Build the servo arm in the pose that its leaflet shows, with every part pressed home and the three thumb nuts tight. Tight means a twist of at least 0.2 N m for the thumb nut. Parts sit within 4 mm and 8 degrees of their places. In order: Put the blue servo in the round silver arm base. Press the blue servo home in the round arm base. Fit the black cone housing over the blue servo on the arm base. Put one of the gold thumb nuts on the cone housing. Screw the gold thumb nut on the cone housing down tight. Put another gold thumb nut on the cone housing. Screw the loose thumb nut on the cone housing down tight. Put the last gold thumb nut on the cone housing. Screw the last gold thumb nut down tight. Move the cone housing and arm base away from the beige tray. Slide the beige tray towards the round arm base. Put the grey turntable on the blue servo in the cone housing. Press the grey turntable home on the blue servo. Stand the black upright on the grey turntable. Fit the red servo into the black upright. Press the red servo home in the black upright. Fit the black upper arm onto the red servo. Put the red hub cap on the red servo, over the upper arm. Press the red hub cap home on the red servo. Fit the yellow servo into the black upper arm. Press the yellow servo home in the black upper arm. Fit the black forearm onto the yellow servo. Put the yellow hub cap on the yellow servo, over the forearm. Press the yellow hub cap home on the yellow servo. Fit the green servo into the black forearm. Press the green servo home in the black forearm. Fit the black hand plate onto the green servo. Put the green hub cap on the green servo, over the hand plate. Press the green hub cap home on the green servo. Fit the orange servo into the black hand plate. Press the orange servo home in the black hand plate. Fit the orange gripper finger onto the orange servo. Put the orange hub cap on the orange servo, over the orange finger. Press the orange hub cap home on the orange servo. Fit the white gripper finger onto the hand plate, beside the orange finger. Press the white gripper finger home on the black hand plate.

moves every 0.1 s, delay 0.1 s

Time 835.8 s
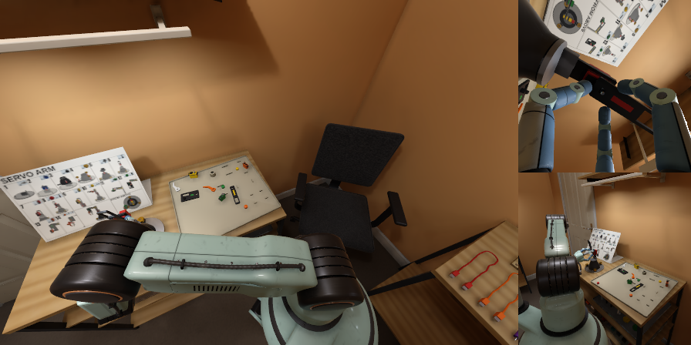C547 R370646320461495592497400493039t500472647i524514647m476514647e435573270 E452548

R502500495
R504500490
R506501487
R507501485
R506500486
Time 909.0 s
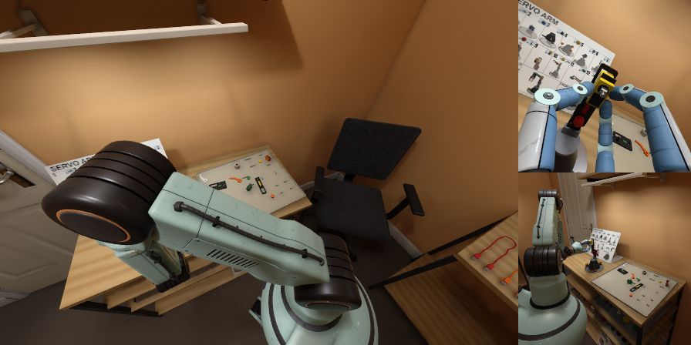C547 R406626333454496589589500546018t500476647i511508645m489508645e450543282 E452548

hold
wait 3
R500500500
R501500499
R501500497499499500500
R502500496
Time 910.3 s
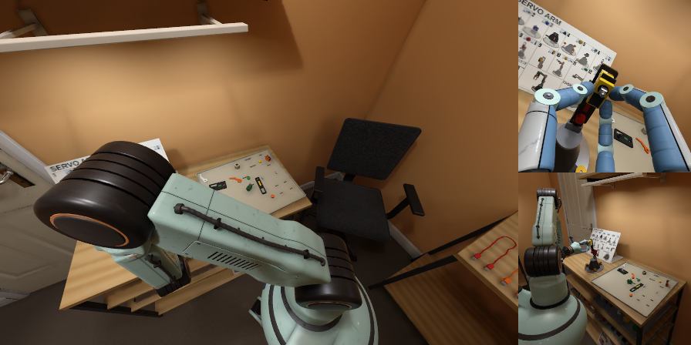C547 R407626330453497588588501547018t500476647i510508645m489508645e451542280 E452548

hold
R500500500501502500500
R500500501501503500500
hold
R500499501
hold
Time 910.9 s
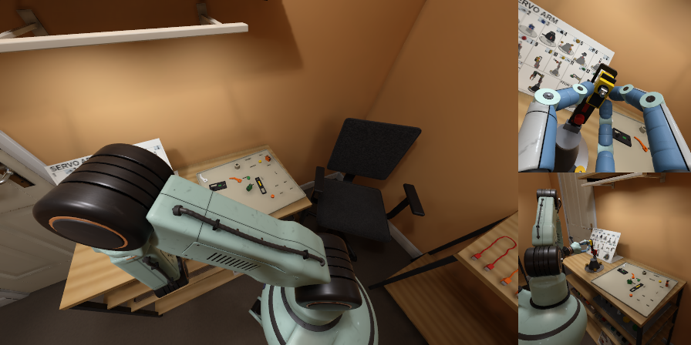C547 R408626331455496589590501545018t500476647i510508645m489508645e451543279 E452548

hold
R499500501501500499500
hold
R499500500500500501500
R500500499499500502500
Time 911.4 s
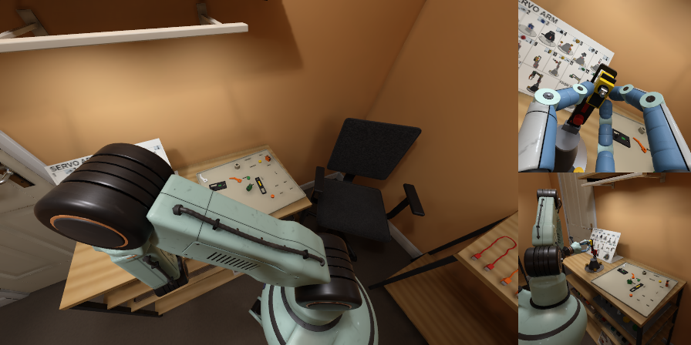C547 R407626331456496589590500545018t500476647i510508645m489508645e450543280 E452548

hold
hold
R500500501501500499500
R500500501501500498500
hold
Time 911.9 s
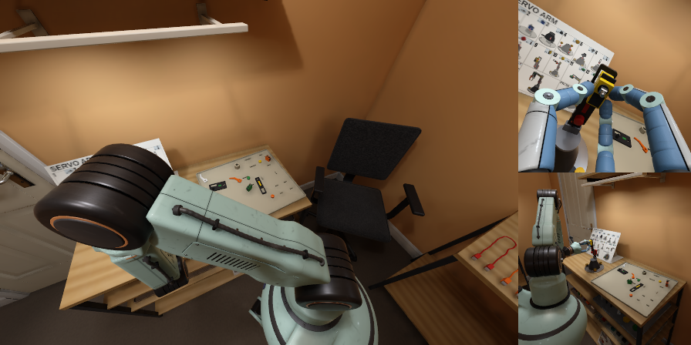C547 R407626331456496589590500545018t500476647i510508645m489508645e450543280 E452548

R500499500
R500499500499500502500
hold
hold
R499501500
R500501500501500498500
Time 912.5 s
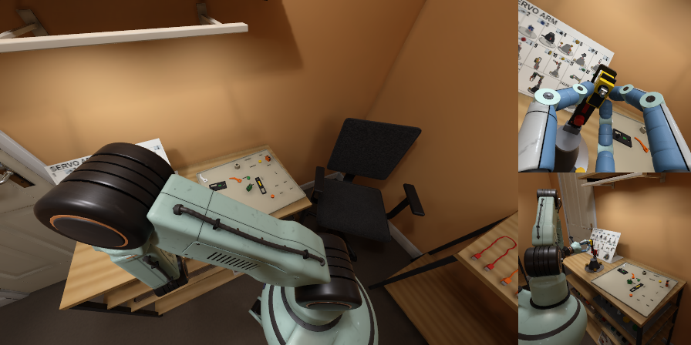C547 R407626331456496589590501545018t500476647i510508645m489508645e451543280 E452548

hold
hold
R501500501499500501500
R501500501499500502500
R500499500
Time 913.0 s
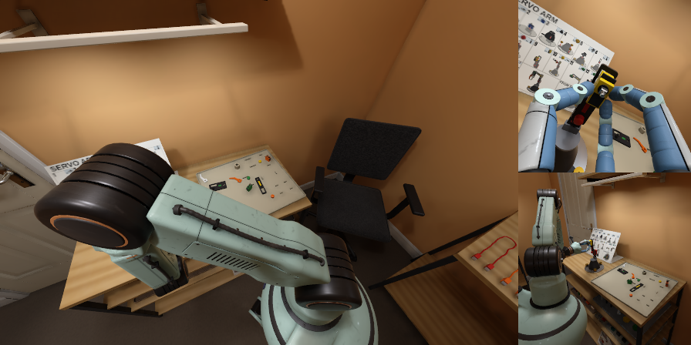C547 R407626331455496589590500545018t500476647i510508645m489508645e451543280 E452548

R499500500
R498500501500500499500
R498500503
R498500505
R498500505
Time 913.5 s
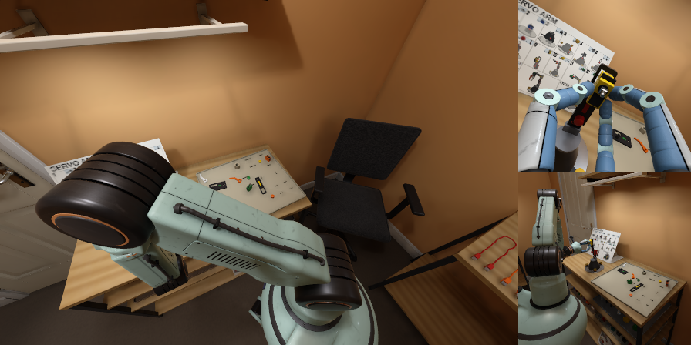C547 R407626332456497590590500544018t500476647i510508645m489508645e451543280 E452548

R498500505
R500500500
hold
hold
hold
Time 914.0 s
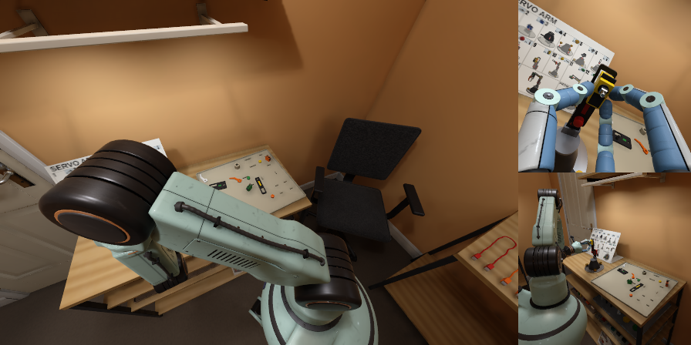C547 R406626333455497589589500545017t500477646i510508645m489508645e451542281 E452548

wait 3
R500501501500499499500
R500500501498497498500
R500499501498498498500
R499499501500499498500
R499500500500500499500
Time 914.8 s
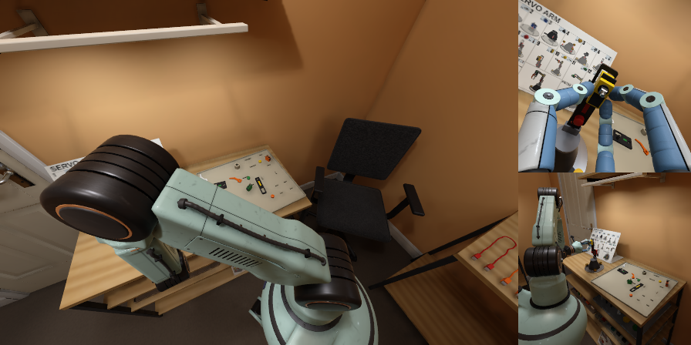C547 R406626333453499588588499547017t500476646i510508645m489508645e452541282 E452548

R499500500499500502500
R499501501
R499501501500500499500
R500501500501500498500
R501500500501500499500
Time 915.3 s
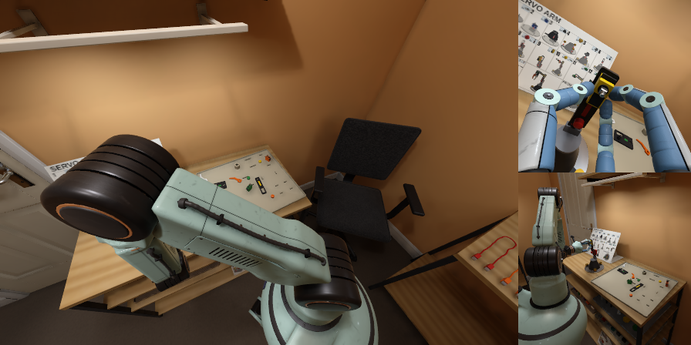C547 R406626333453499588588500547017t500477646i510508644m489508645e452541282 E452548

R501500501500500501500
R501499501499500503500
R500499500499500501500
R499499500501500498500
R498499500
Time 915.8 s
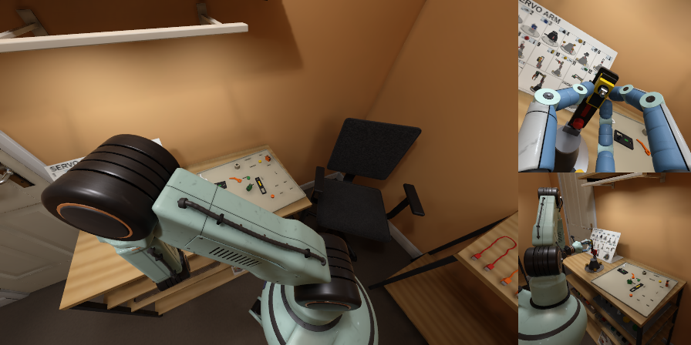C547 R406626333453499588588501547017t500477646i510508644m489508645e452541282 E452548

R499501500
R500501500499500501500
R501501500499500502500
R501500501
R500500501500500499500
